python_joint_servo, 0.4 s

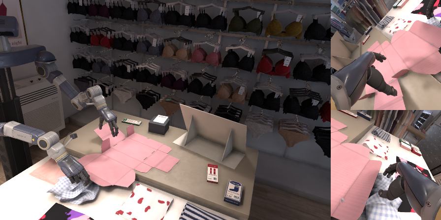R joints 18 70 -71 34 57 -41 27, 763 -184 45, 9 20 -98, 99 -12 7, 48, tips 15 15 125, 24 79 125, 6 79 125, -10 40 66, -22 39 59. L joints 10 54 -30 70 18 -82 14, 658 125 127, 0 0 -100, -99 12 0, 96, tips 16 12 123, 24 -106 124, 6 -106 126, -10 -40 66, -21 -39 59. Torso joints 610. Base. Camera 1460 -783 820, -40 82 -41, 88 46 7
right.servo_j([0.319, 1.227, -1.243, 0.593, 1.001, -0.720, 0.479])
right.gripper.move(0.048)
right.move_thumb(0.015, 0.015, 0.125)
right.move_index(0.024, 0.079, 0.125)
right.move_middle(0.006, 0.079, 0.125)
right.move_ring(-0.010, 0.040, 0.066)
right.move_little(-0.022, 0.039, 0.059)
left.servo_j([0.168, 0.946, -0.518, 1.226, 0.309, -1.425, 0.239])
left.gripper.move(0.096)
left.move_thumb(0.016, 0.012, 0.123)
left.move_index(0.024, -0.106, 0.124)
left.move_middle(0.006, -0.106, 0.126)
left.move_ring(-0.010, -0.040, 0.066)
left.move_little(-0.021, -0.039, 0.059)
torso.move(0.610)
base.move(0.000, 0.000, 0.000)

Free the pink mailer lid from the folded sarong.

right.servo_j([0.457, 1.197, -1.291, 0.845, 0.910, -0.795, 0.614])
right.move_little(-0.021, 0.039, 0.059)
left.servo_j([0.145, 0.905, -0.497, 1.262, 0.342, -1.399, 0.263])
left.gripper.move(0.086)
left.move_thumb(0.015, 0.002, 0.124)
left.move_index(0.024, -0.097, 0.126)
left.move_middle(0.006, -0.098, 0.126)
left.move_ring(-0.010, -0.040, 0.065)
left.move_little(-0.021, -0.038, 0.059)
